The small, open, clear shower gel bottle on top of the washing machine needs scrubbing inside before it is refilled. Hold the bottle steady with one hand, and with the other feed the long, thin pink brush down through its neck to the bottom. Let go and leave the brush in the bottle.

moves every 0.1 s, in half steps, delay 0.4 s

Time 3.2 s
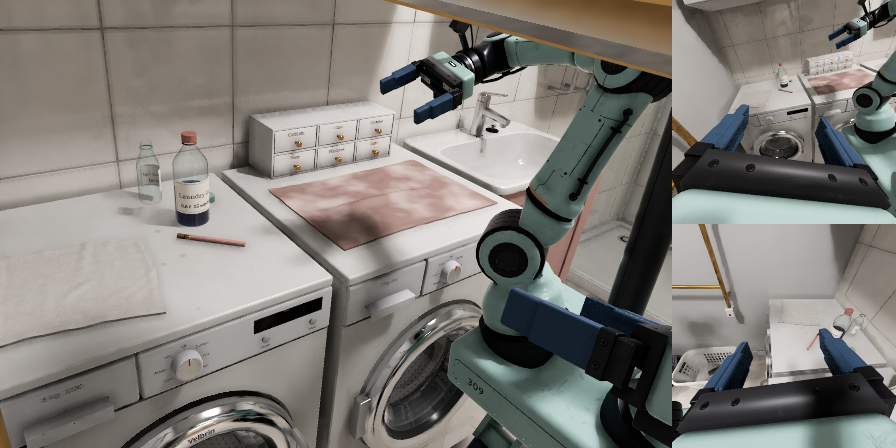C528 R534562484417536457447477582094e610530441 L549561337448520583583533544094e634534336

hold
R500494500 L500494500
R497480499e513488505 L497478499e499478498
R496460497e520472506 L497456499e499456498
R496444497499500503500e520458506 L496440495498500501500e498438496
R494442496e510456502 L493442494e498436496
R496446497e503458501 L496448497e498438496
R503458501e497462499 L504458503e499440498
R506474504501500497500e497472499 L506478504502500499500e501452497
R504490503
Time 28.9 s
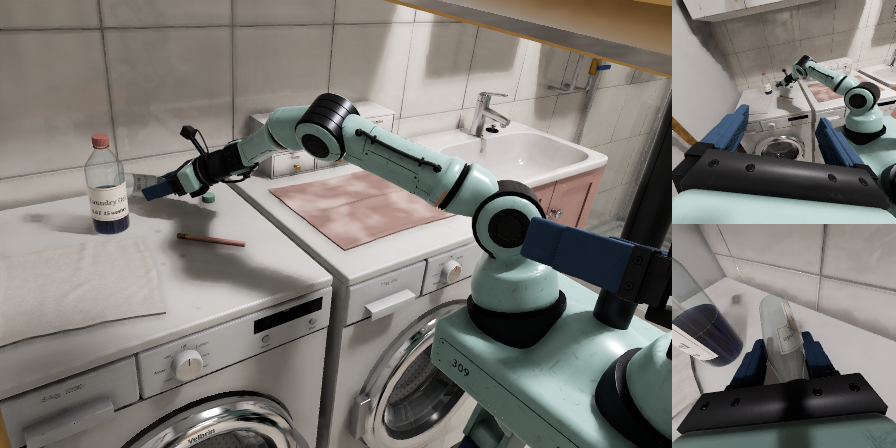C528 R409633523413547515516499599050e504570466 L549546337448520583583533544094e634516335

R575462423510486451500e538408440
R567468407512484446500e533426425
R561470399515482442500e522448410
R559472395514482440500e512470397
R557476396515482438500
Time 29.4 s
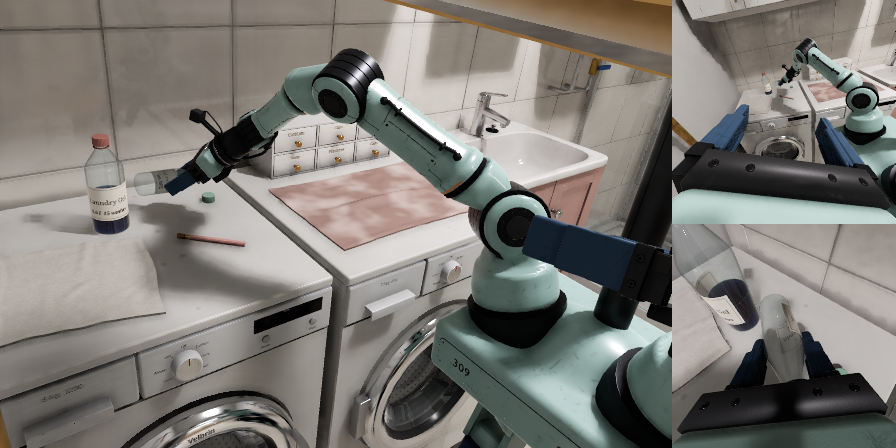C528 R425624513425565512508490599050e510550457 L549546337448520583583534544094e634516335

R556480397515484438500
R554488398518482439500
R553496400518482439500
R550504404516482440500
R548508405515484438500
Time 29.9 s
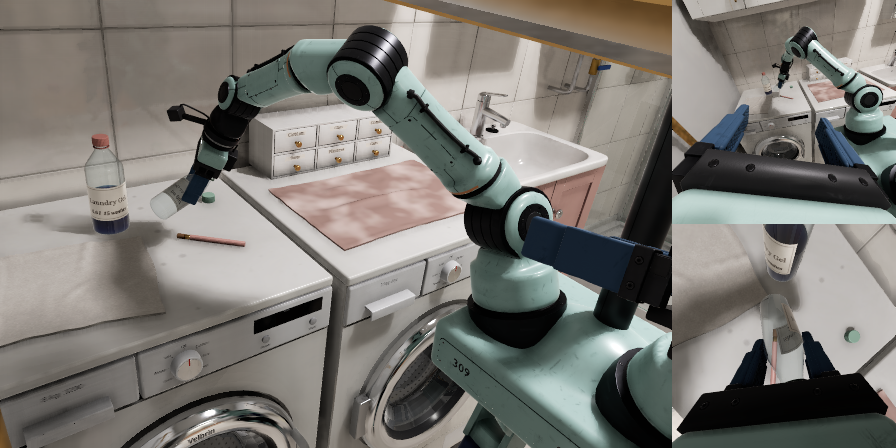C528 R439618490460591512487481597050e515539437 L549546337448520583583533544094e634516335

R545510406516484440500
R544512409515484442500
R540514420512484450500
R534516436508488461500
R524514458506492475500
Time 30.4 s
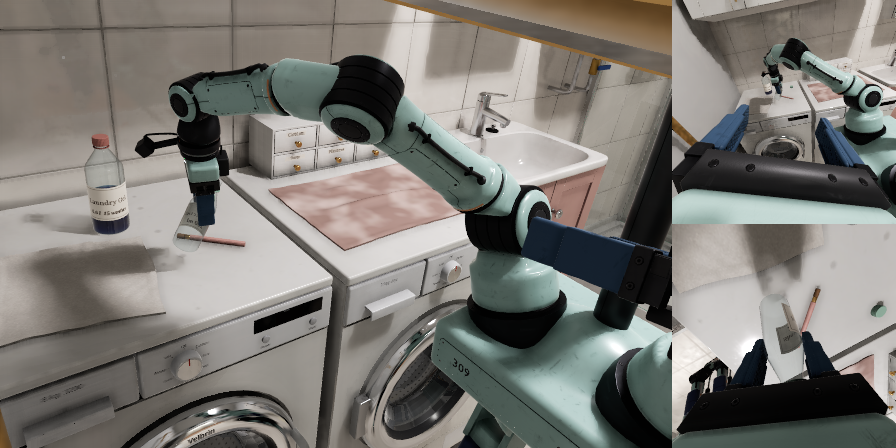C528 R451617468503598522464481591050e513544418 L549546337448520583583533544094e634516335

R514512474502496486500
hold
R502502495501500497500
R500500500
hold
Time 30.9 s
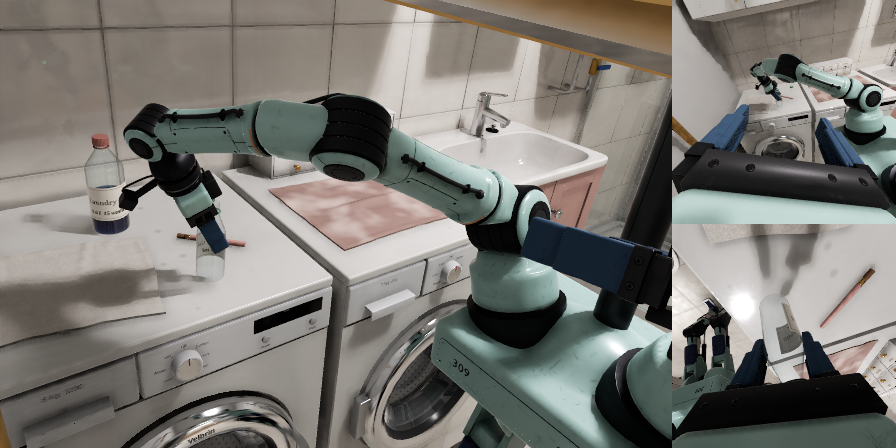C528 R459621453530590531450487586050e510554409 L549546337448520583583533544094e634516335

hold
R500504500
R500510500501500497500 L499500503
R499514498500500496500 L491508513499500498500
R497518499502500495500 L478518528501498497500
R497516499500500496500 L460532547502496495500
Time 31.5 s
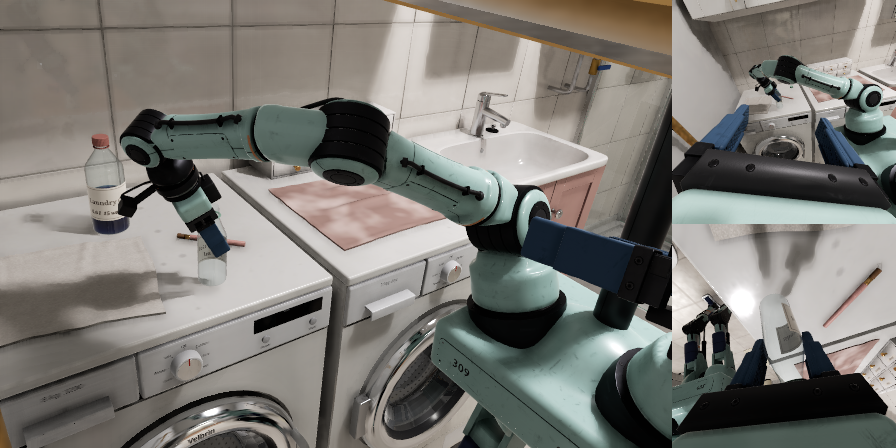C528 R459621451532589532450488586050e510555408 L549546337448520583583533544094e634516335

R497514499 L448544564501494493500
R499508498501500497500 L437552578500494491500
R500506500502500499526 L433556584500494491500
L431560588501494488500
R498498501 L431560588501492488500
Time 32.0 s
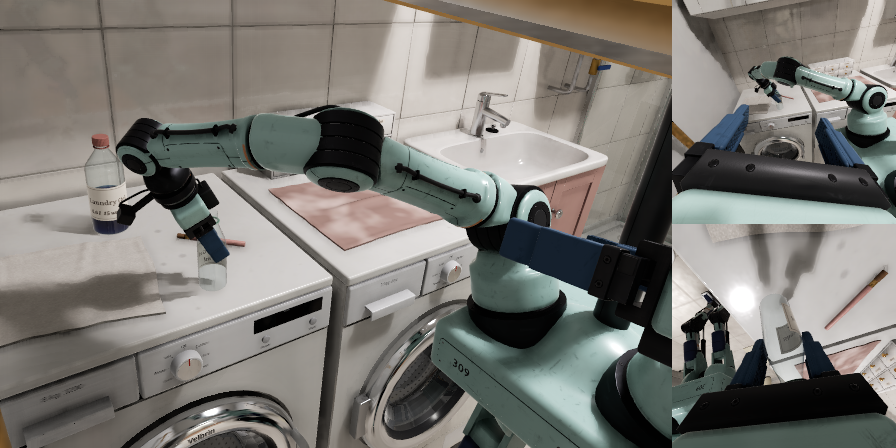C528 R459624451534588532449488585050e508558408 L545549341448520583583532545094e634516335

R497484499 L431560588501492488500
R497464499 L431560588500492491500
R496436497 L431560588500492491500
R496416497498502501500 L431558588500492491500
R496406502497504508500 L431558588502492490500
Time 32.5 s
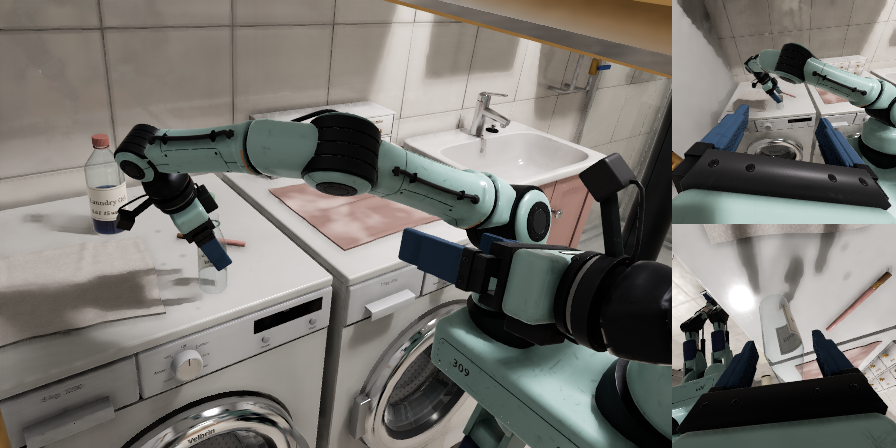C528 R459625451535588533449488585076e508559408 L530561360446524581584525549094e627517334

R499410512494510516503e521452517 L431560588502492490500
R501422526489518529500 L431560588502492490500
R503440540485526543490 L431560588500492491500
R508462554482530551500 L430558586500492491500
R510486564483532552482 L431558588500492491500
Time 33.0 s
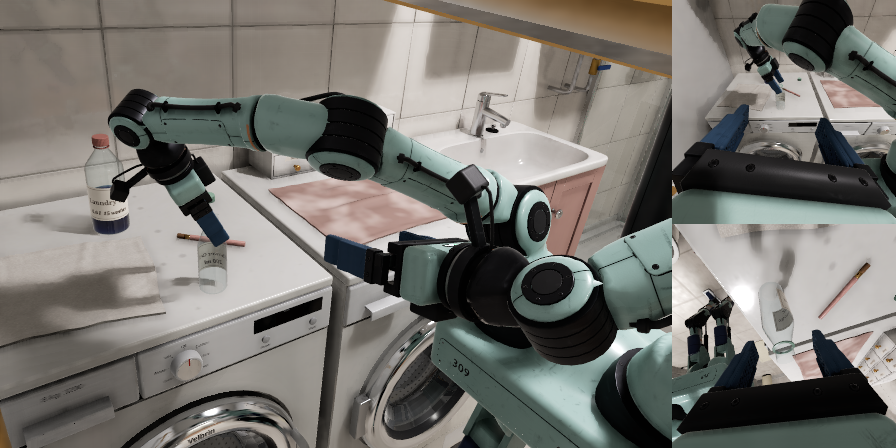C528 R458611451534589532450488586076e510554411 L514575380443527578582518554094e611519333

R514516573483530550500 L429558588502492490500
R519542577484528545490 L428558587502492490500
R523564582486526542500 L428558587502492490500
R523574582487524539492 L428558587502492490500
R521584574488524536500 L430560586500492491500
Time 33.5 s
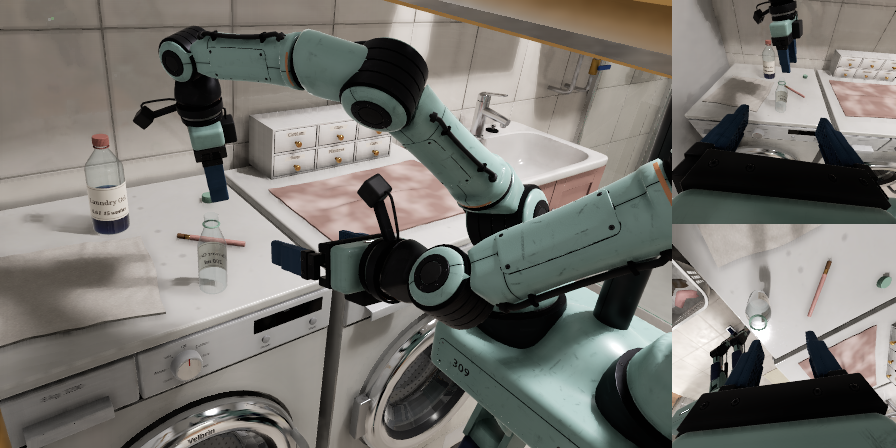C528 R459599460508598517472486595059e520537416 L498589400442531575581511558094e589526335

R521588563488522536494 L432560581500492491500
R518588547489520534500 L438560571501494493500
R513578533491516528500 L447554558501494493500
R508560521494512520500 L461542540
R506540513495508513500 L476528524
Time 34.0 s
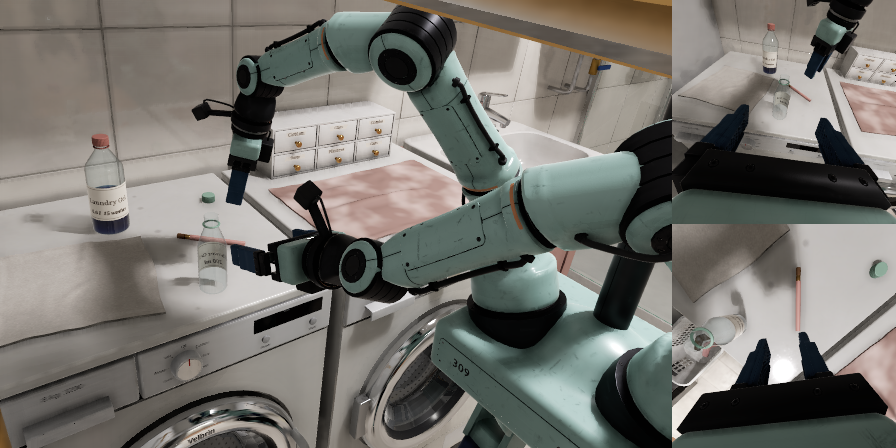C528 R463612478478597507497492600041e528527427 L482602421440535572578504562094e569538346

R503520507499504507500 L486516509
R503506501499502503503 L495506503
R500500500501500502500
R499500498500500500496
hold
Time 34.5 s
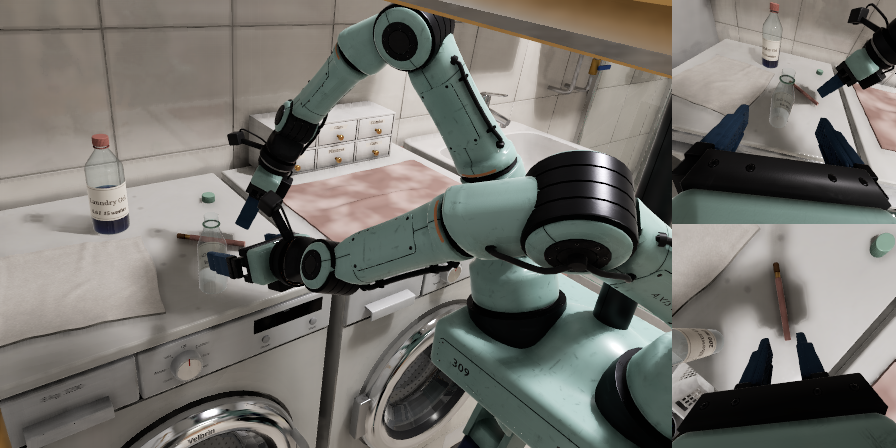C528 R466629486459591504510500600035e530525444 L472614433440538570576500565094e558549357

R500500500
hold
hold
hold
R498506501500500500503 L492506511
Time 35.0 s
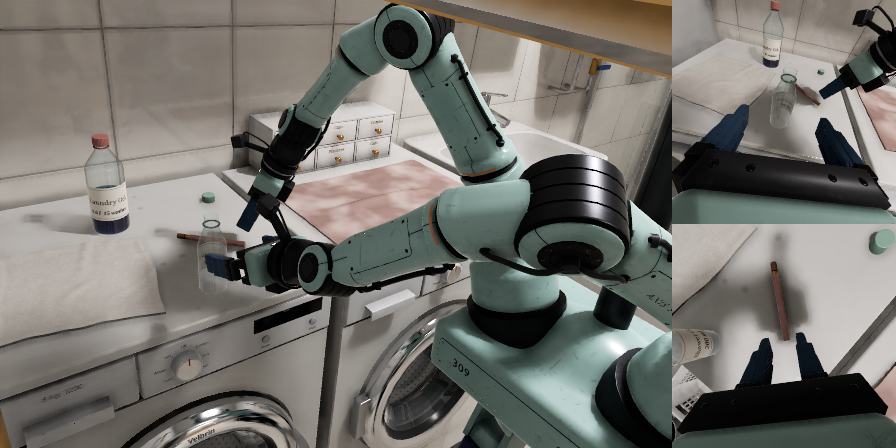C528 R467630486458591504511500599034e530525445 L471614434440538570576500565094e558550357

R496514502500500500496 L482514522
R492524502 L468526541
R490532502 L456534552
R487536501 L449538561
R490538502500500500497 L446538563500498500494
R492536502 L448536559
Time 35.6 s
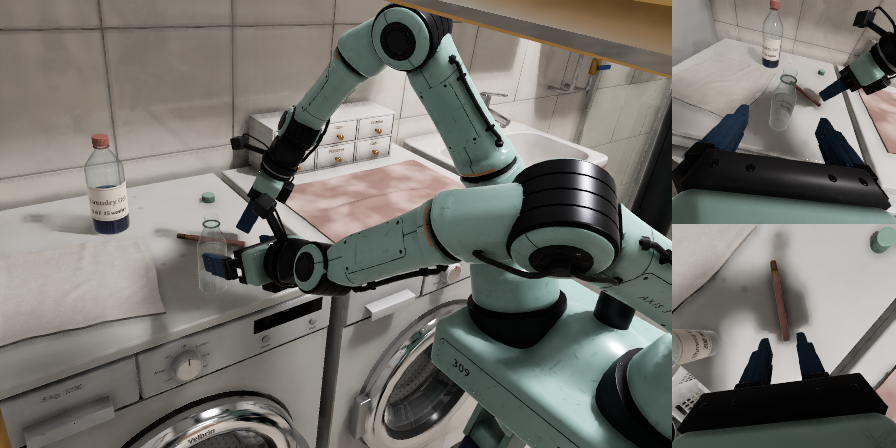C528 R466631486458591504511500599030e530526446 L469616436440538570576500565094e557552359

R495530503 L456530552502500499494
R494522501 L465522538
R496514500 L475514527500500500494
R497510499 L485508516
L492506511500500500494
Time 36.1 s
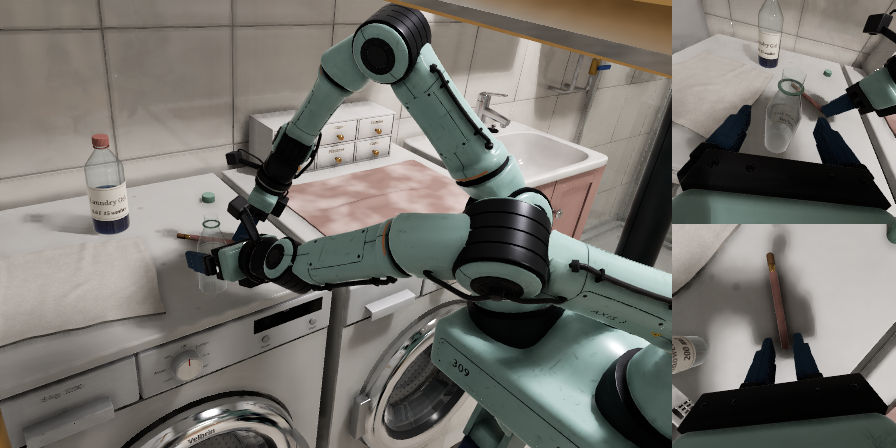C528 R464640487458591504511500599027e523531446 L458624450440538570576500565082e550567370

hold
hold
hold
R500500500500500500494 L500498500500498500494
hold
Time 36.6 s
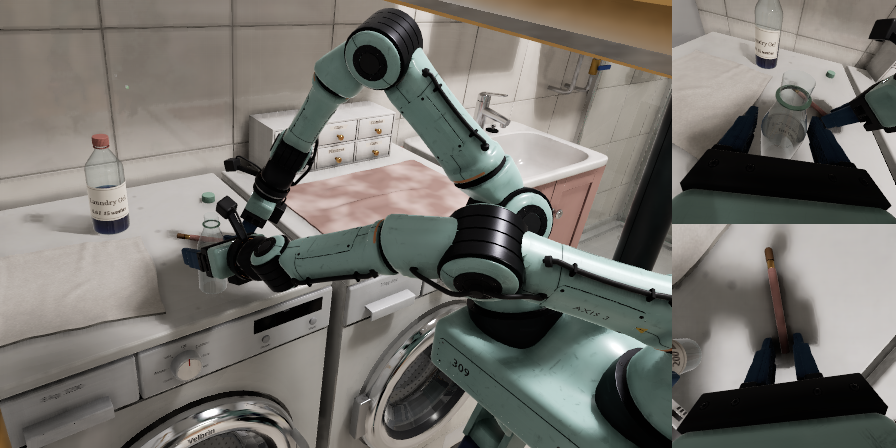C528 R463642487458591504511500599027e521533447 L454627455440538571576500565070e549574380

L500500500500500500494
R500500500500500500494
L500500500500500500494
R500500500500500500494
L500500500500500500494
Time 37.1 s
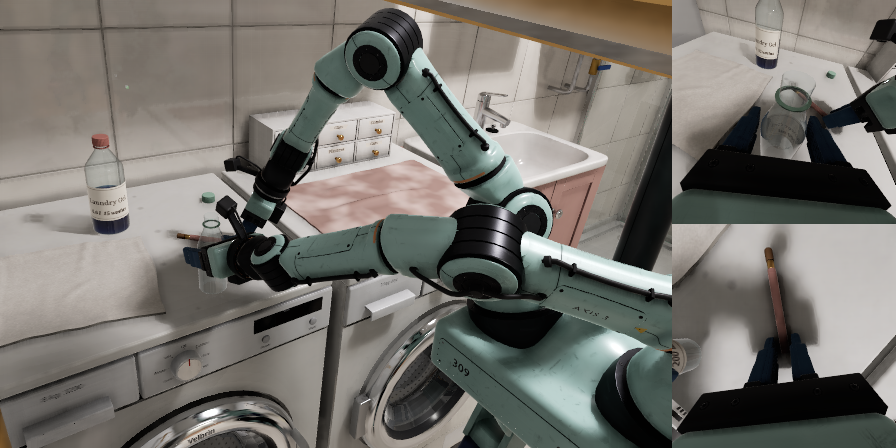C528 R463642487458591504511500599021e521533447 L454627455440538570576499565058e549575380

R500500500500500500497
hold
R500500500500500500497
R500500500500500500497
R500494500500500500497
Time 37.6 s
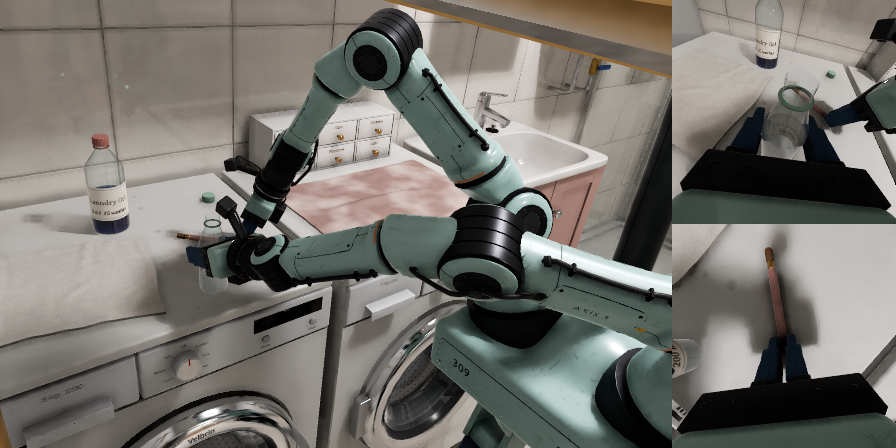C528 R463642487458591504511500599011e521533447 L454627455440538570576500565053e549575380

R501484502500500500497
R503466501501500502497
R506452499501500502497
R510442498500500500497
R510440498499500498497
R509450500499502498497
R506466499500502500497
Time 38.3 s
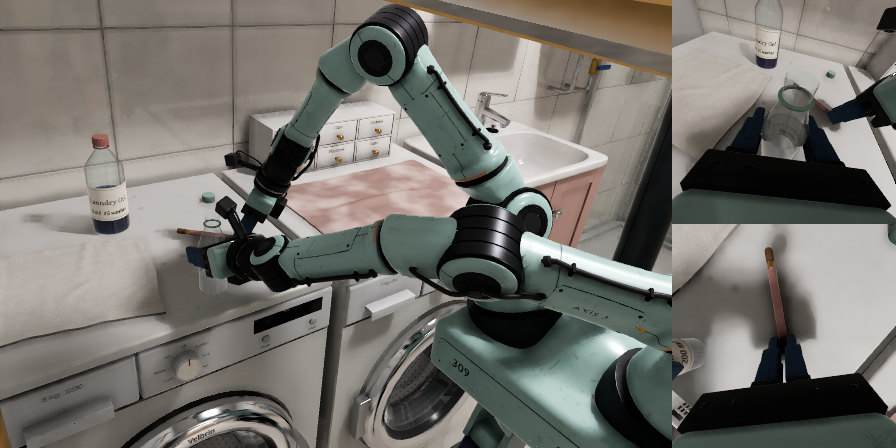C528 R464639487458590505511500599011e523532446 L454627455440538570576499565053e549575380

R504484500500500500497
R502494499500500500497
R500498500500500500497
R498500501500500500497
R500500500500500500497
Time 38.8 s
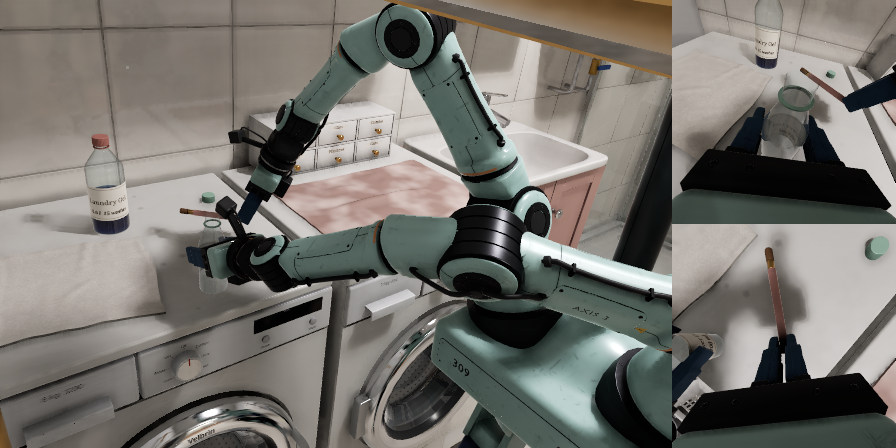C528 R466627487458591505511500599011e531525445 L454627455440538570576500565053e549575380

R499498498498500501497
R492488493492508506497
R482474484485516509497e512492501
R467456471473528517500e522486505
R455440461463536524500e535480514
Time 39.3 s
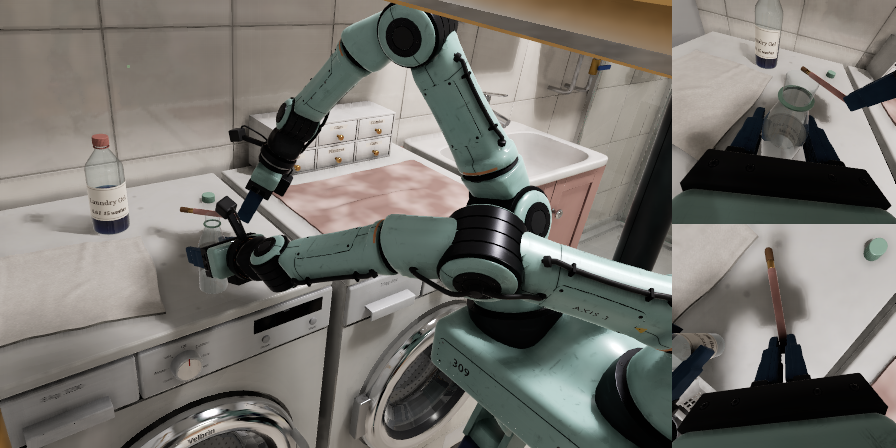C528 R466627487458591505511500599011e531525445 L454627455440538570576500565053e549575380

R448428456454544530500e548476528
R446422455452548534500
R447422457449550533500
R451428461447550529500
R460436470446548525500
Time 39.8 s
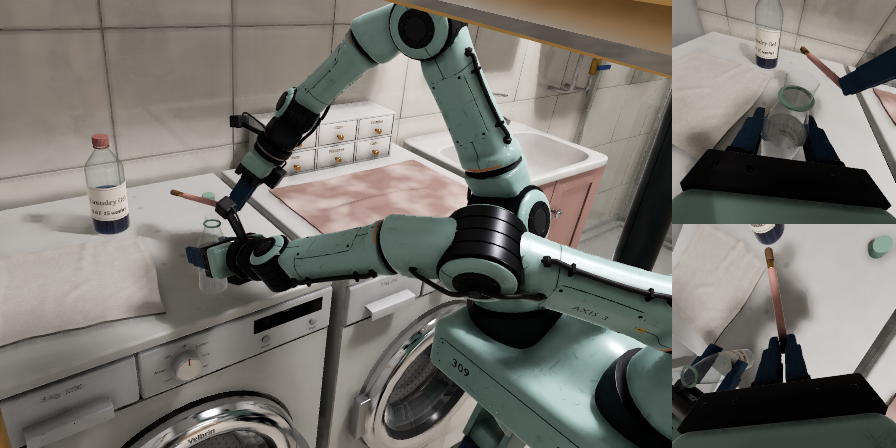C528 R459618481447585497528521594011e535522446 L454627455440538570576500565053e549575380

R467442478444548522500e549504568
R474448483442548518497e544508561
R481450487441548515497
R488454488440546513497
R492454488438544509497e534508544
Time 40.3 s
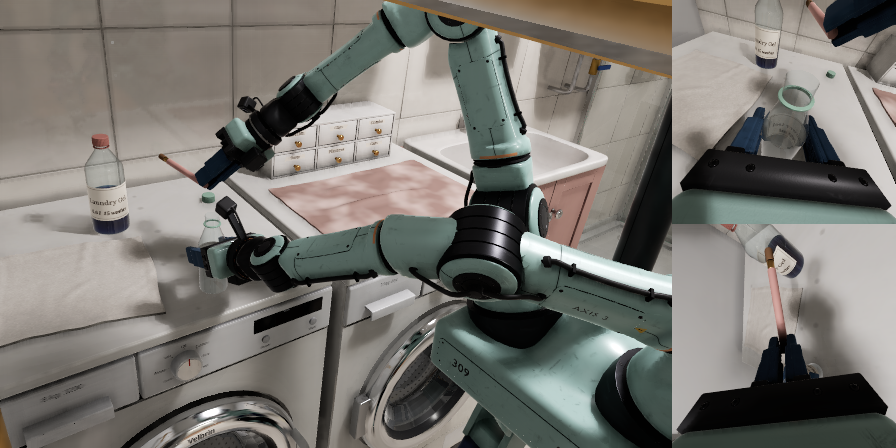C528 R448602472427567491550563560011e548518458 L454627455440538570576499565053e549575380

R497458488437542507497e528502522
R501456488435540504497e524496504
R507456486435538502497e533502518
R513454485431536499497
R518454483430534497497
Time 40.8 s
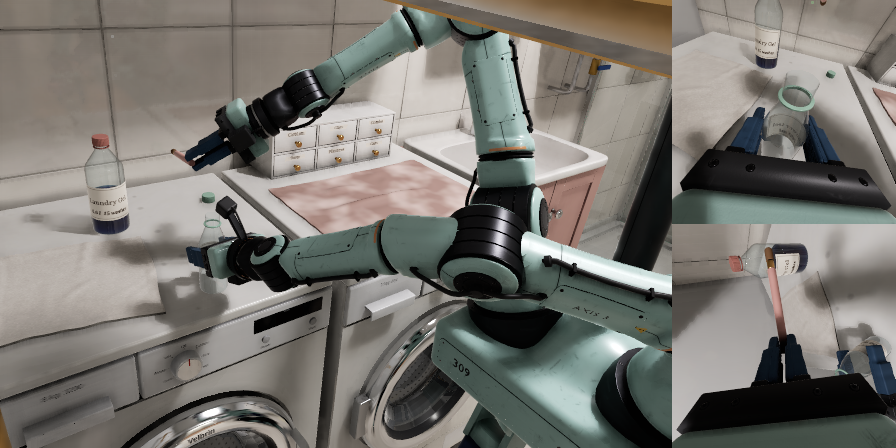C528 R445591469417555490555584503011e558521472 L454627455440538570576500565053e549575381

R520454477429532495500
R524454471430528493497
R529452469430524491497e543520535
R533456462427520490497
R536460459429516489497
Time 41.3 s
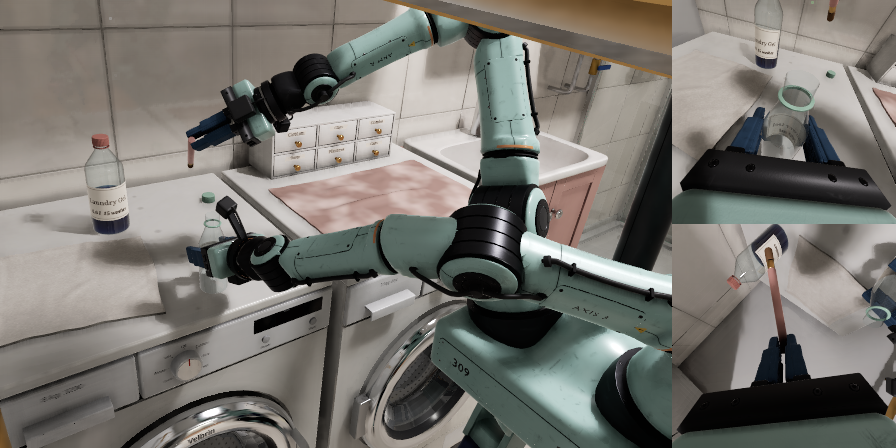C528 R447581466414549488547569445011e565522477 L454627455440538570576499565053e549575380

R533472453436512490497
R529484453445508490497
R520498462462506494497
R512504470476502496497
R506506484488500499497
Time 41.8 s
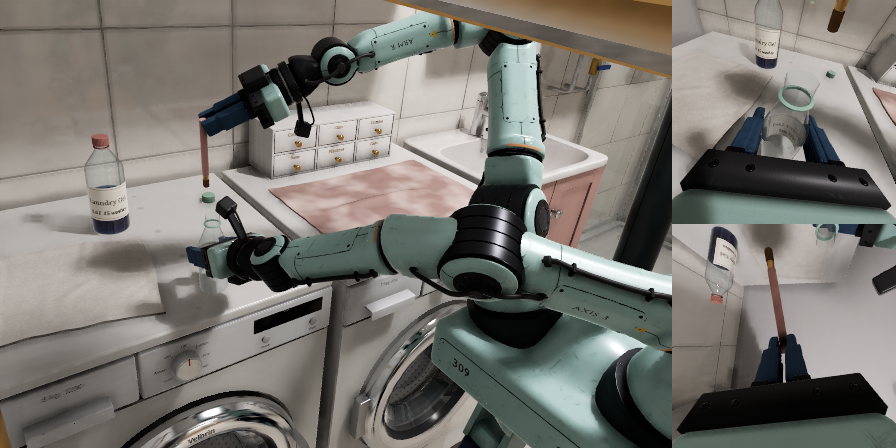C528 R454570458414546476537523410011e575526485 L454627455440538570576500565053e549575380

R503504492496500500497
R500502500500500500497
R498500501502500499497
R498500501500500500497
R500500500500500500497
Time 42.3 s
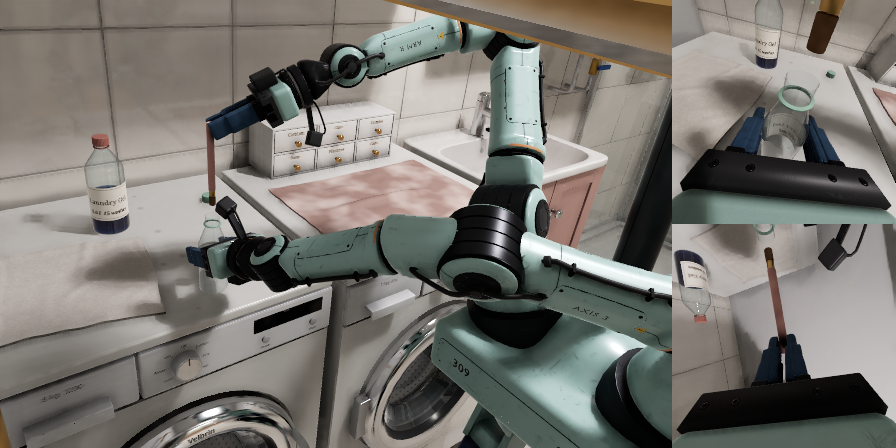C528 R458570451415542468535499406011e579528487 L454627455440538570576500565053e549575380

hold
hold
R500504500
R500508500
R499516498501500502500
R501524497
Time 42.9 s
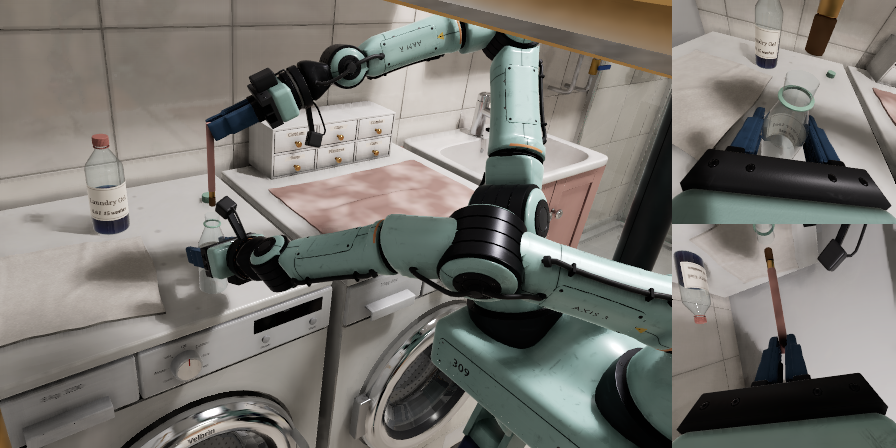C528 R458570451415543468535499406011e579528487 L454627455440538570576500565053e549575380

R501532497
R501536497
R500544500
R500552500
R500562500
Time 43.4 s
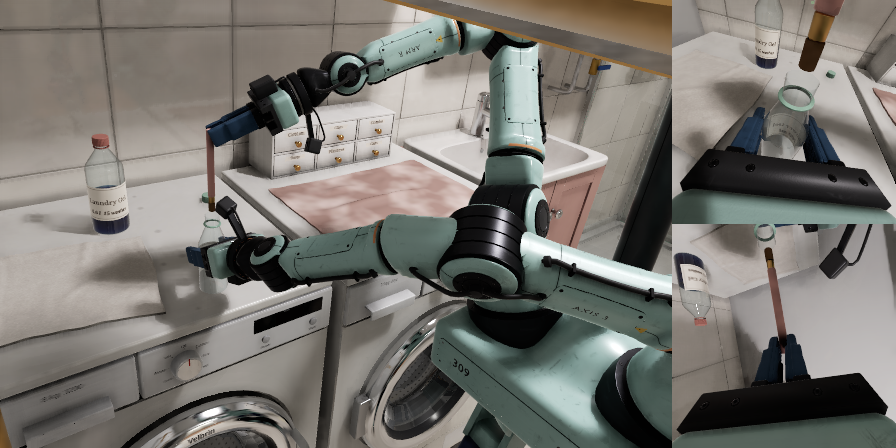C528 R458573450415542469535500406011e578528487 L454627455440538570576500565053e549575380

R500568500
R500572500
R502570499
R502564499e464512508
R502556499e467514509
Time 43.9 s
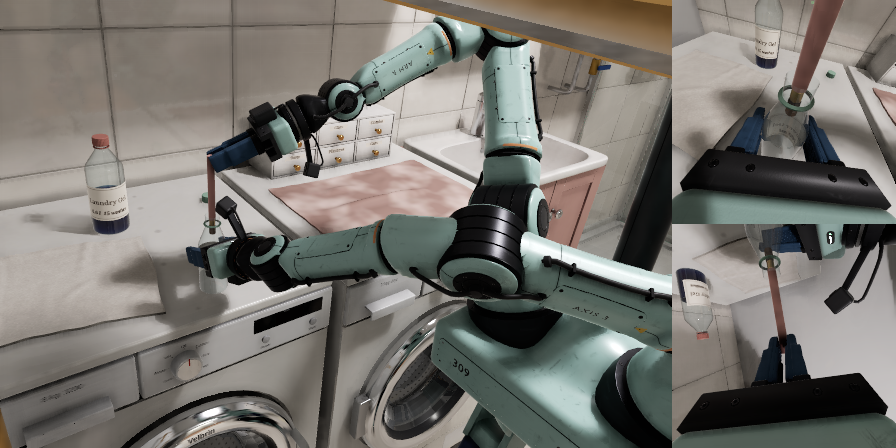C528 R458585450415542468535500406011e574528488 L454627455440538570576500565053e549575380

R500544500e472510506
R500534500
R500520500
R500512500
hold
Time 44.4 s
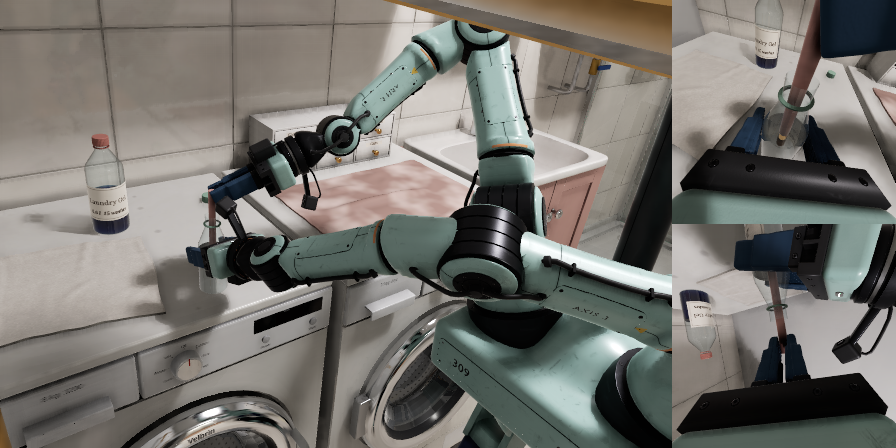C528 R458600450415542468535500406011e566531489 L454627455440538570576500565053e549575380

hold
hold
R500500500500500500515 L500500500500500500490
R500500500500500500513
hold
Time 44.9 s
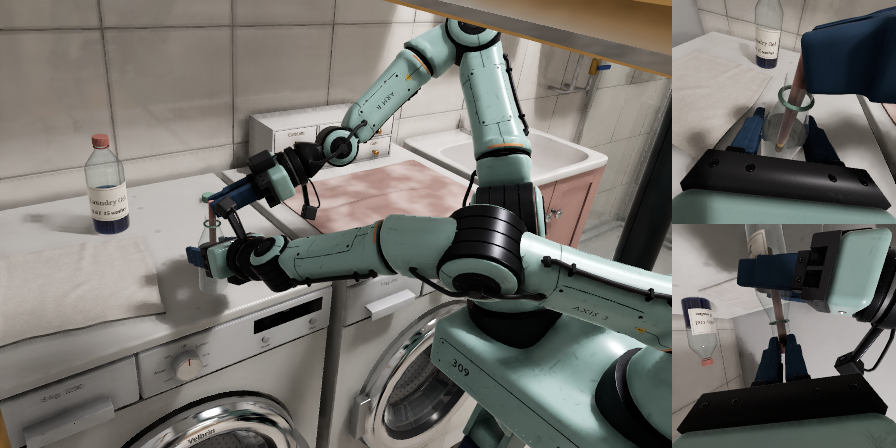C528 R458604450415542469535500406011e562531489 L454627455440538570576500565053e549575380

hold
R500498500500500500512 L500500500500500500519
R504490503
R509478505 L501498497500500500539
R519458507 L508494489
R527438510 L517488479
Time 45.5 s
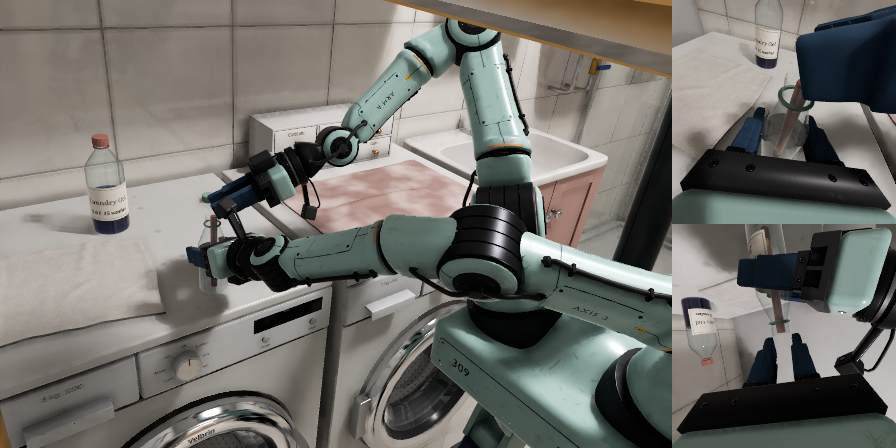C528 R458604450415542469535500406024e562531489 L454627455440538570576500565053e549575380

R535424513 L531480463e503462435
R539422513 L543472451e508450417
R531442510504496503504 L555464439e517432415
R520466506511492506500 L561458432
R511488504524484509500 L563452427
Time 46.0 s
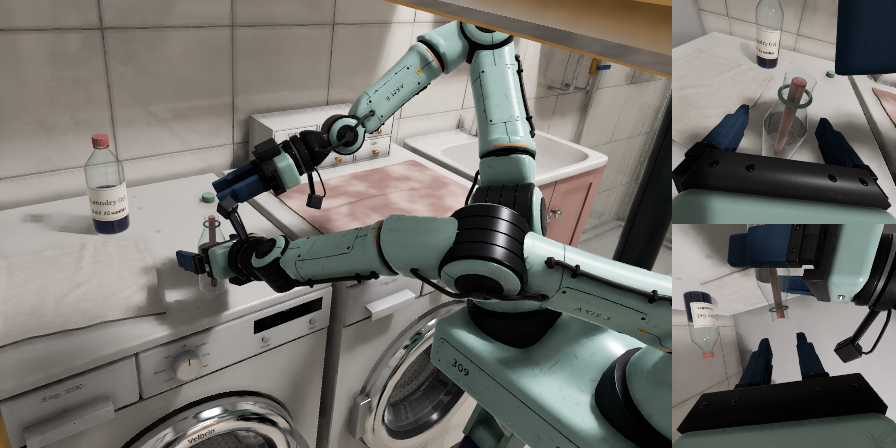C528 R461597451415542469534500406036e570530490 L455626453440538570576499565093e549573377

R510496502536476512500 L565452426
R512504501547468516500 L563452431
R512510501555462518506 L555458439
R509516500558460521500 L541468455
R507518501560460520503 L527478468500500500500
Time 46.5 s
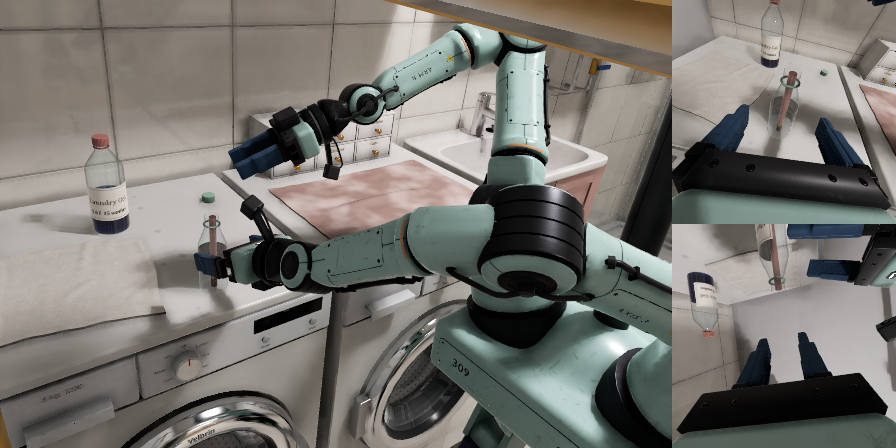C528 R467585453415542468539507408040e584532491 L467618439440538570576500565093e554557360

R507518501560460520500
R507516501560460520503 L506496493
R509518500559460519500
R509518500559462519503
R509518500560462520500
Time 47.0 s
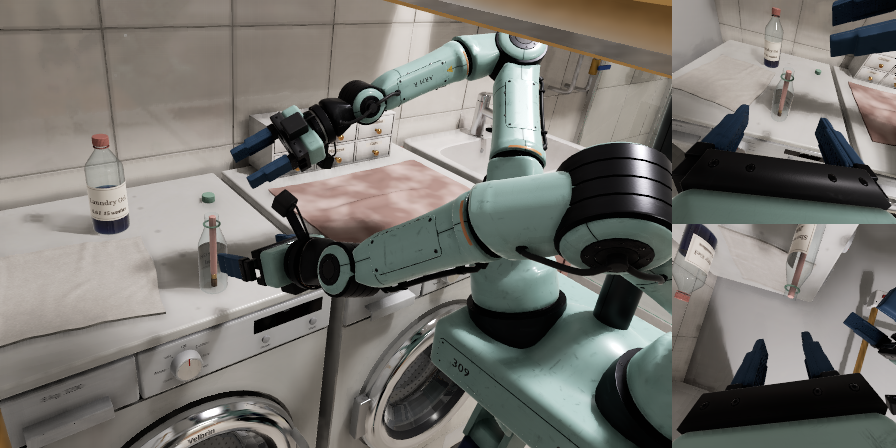C528 R469587453419545462558549434049e585540499 L478609427440538570576500565093e563544350

R507516501560460520503
R508518503560460520500
R508516503559460519504
R508518503559460519500
R507516501558460519503
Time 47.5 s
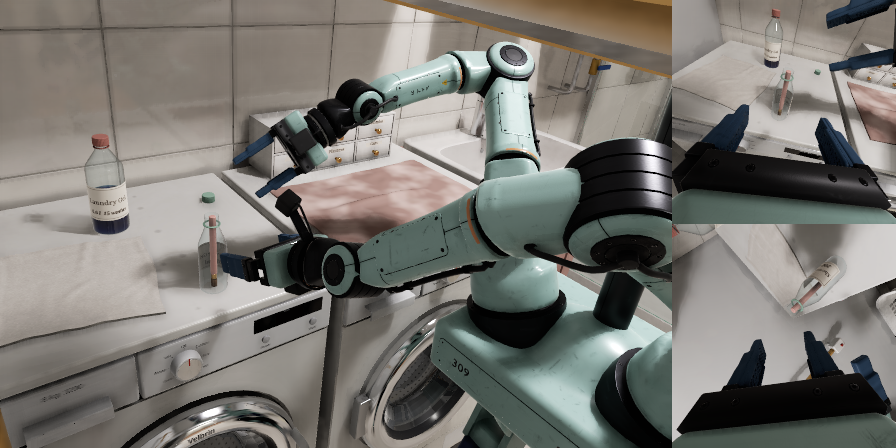C528 R471591454424551461560578485055e585550506 L479608426439538570576500565093e564543349

R508518503558460521500
R508516503560460520503e496512506
R508516503560460520500
R506516504560460520503
R506518504560460520500
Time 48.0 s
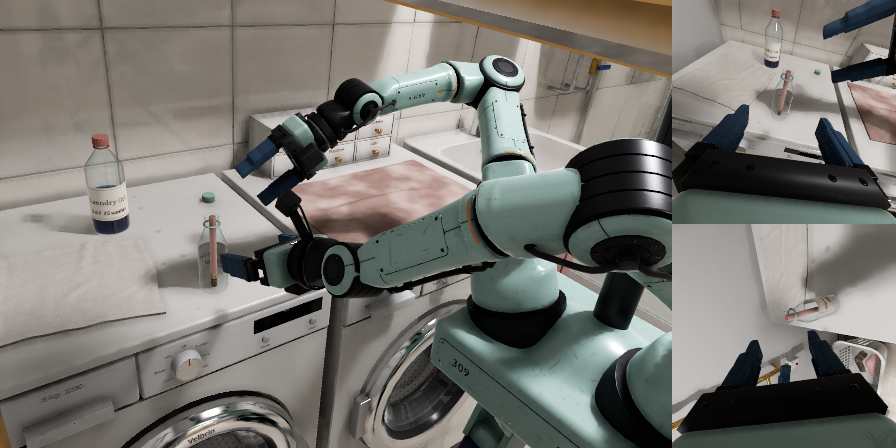C528 R473595454428558463543580541065e583557510 L479609426440538570576500565093e564543349

R507516506560462520500
R506516504560462520500e499494498
R504518503558462519503
R501518502555462518500
R499518503549466515500
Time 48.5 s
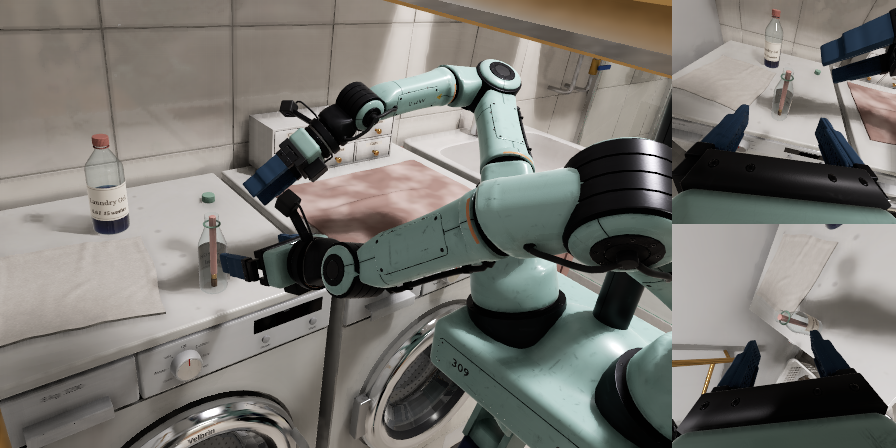C528 R475599455429563469511554584071e582559510 L479609426440538570576500565093e564543349

R498514501536476512500
R497510499524484509500
R499506498513492505500
R500502500
hold
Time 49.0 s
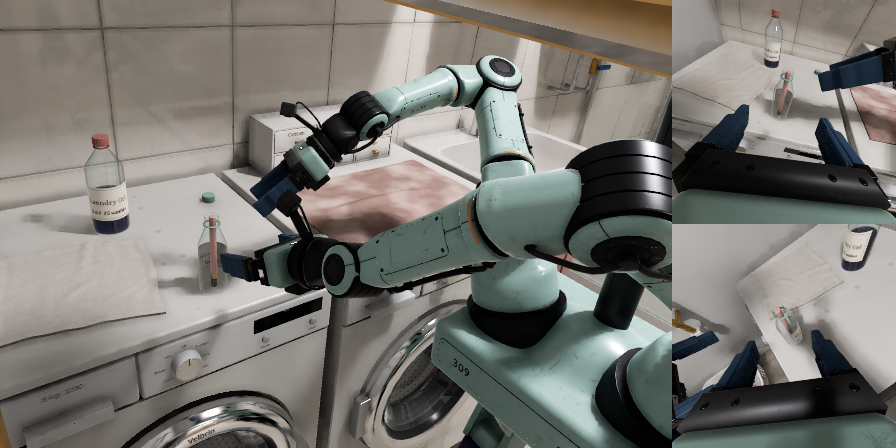C528 R476603456427564476478511597074e581556509 L479609426440538570576500565093e564543349

hold
hold
R490510498
R480520496e469512505
R466536489
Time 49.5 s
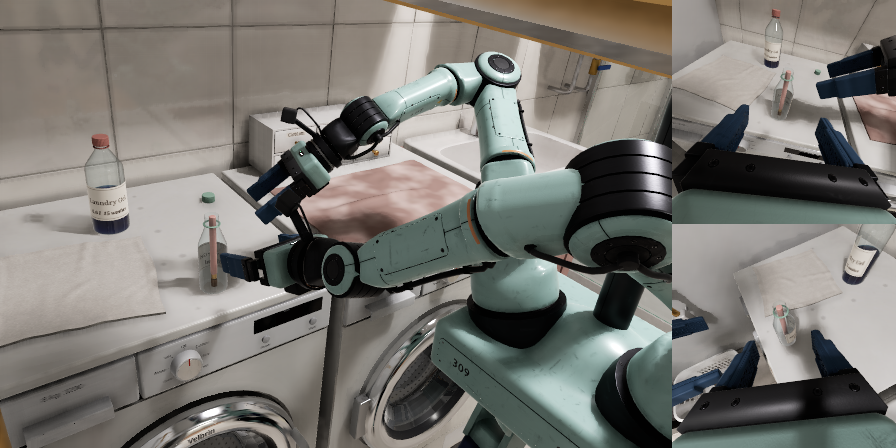C528 R475604456427564478470499595074e581555509 L479609426440538570576500565093e564543349

R456546485
R445556482
R441560481e419546511
R441558483498500501500e422556508
R447552485e431554504
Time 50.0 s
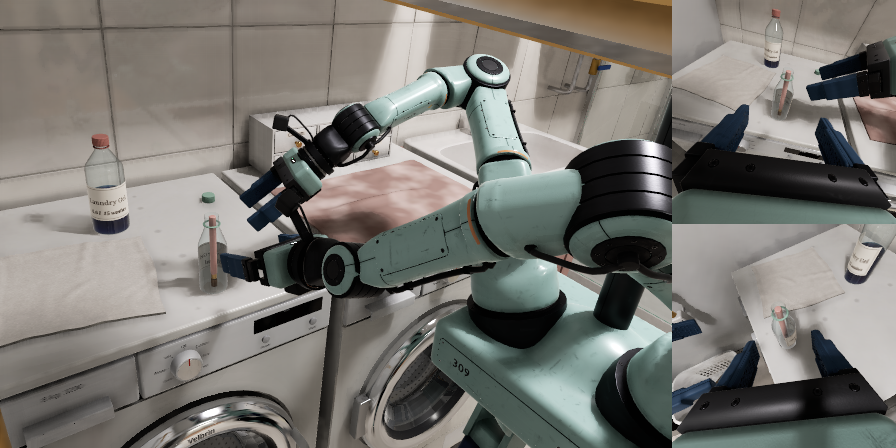C528 R471609455427564478470499595074e576557510 L479609426439538570576500565093e564543349

R456542487e448542502
R466532489e456532496
R479522492e473524499
R487512495e484512499
Re493506499
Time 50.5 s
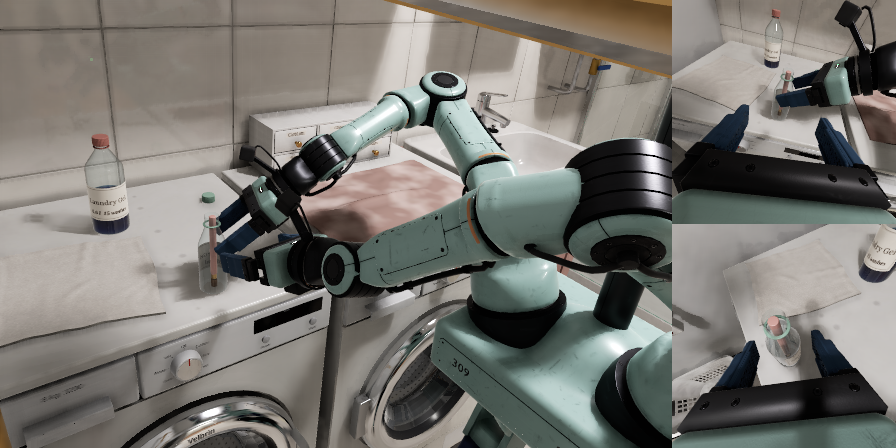C528 R458622451426564477470500595074e558566511 L479608426439538570576500565093e564543349

hold
R500500500
R500500500500500500468
hold
hold
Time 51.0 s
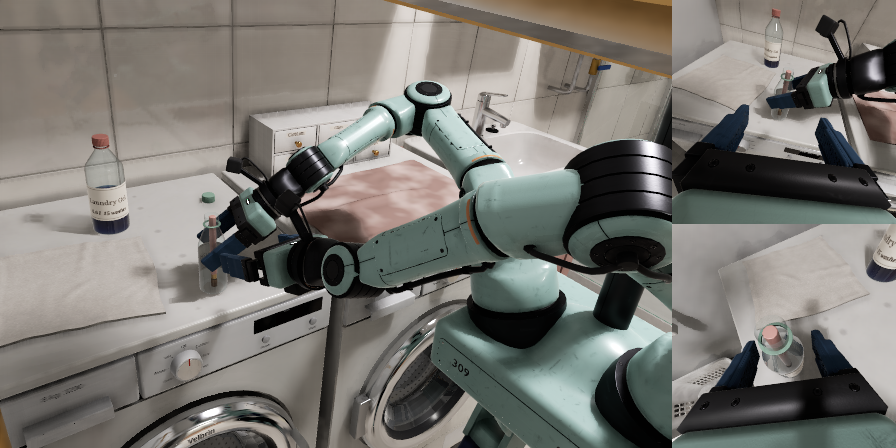C528 R454626449426564477470500595074e552571511 L479609426440538570576500565093e564543349

hold
hold
R500496500500500500491
R500492500
R500488500
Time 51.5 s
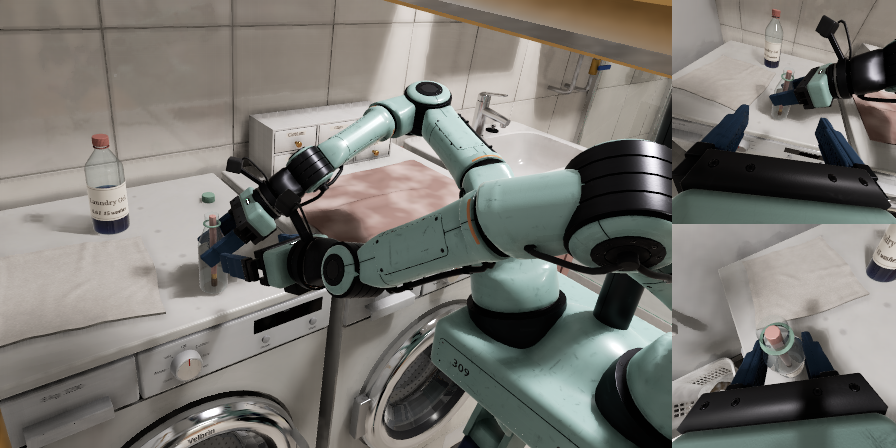C528 R454626449426564477470500596049e552571511 L479609426439538570576500565093e564543349

R500486500
R500488500
R500490500
hold
hold
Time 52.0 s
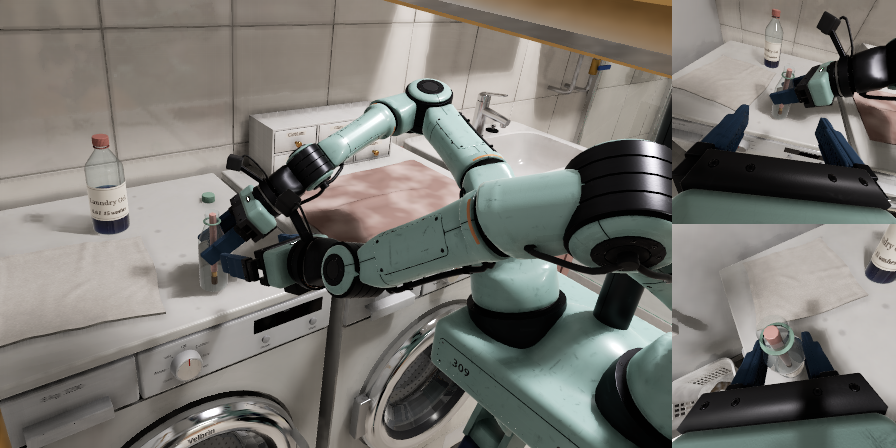C528 R454624449426564477470500596048e552570511 L479609426440538570576500565093e564543349

hold
R493498512500502500500
R481498526500504500500
R467496548500508500500e499496498
R456496562500512500500e496494497
R450496577500514500500e491496495
